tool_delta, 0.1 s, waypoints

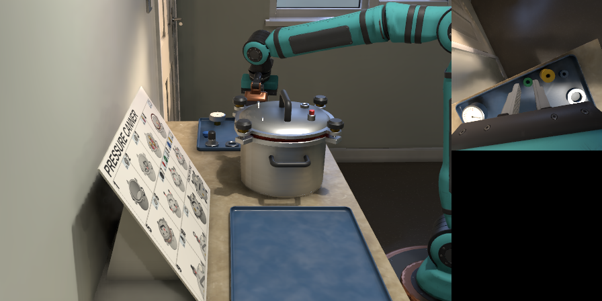R 111 530 1533, 5 96 27, 98 0 -18, 26. Camera 1439, 0 40 92, 100 0 0

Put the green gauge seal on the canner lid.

R493502521500500501500
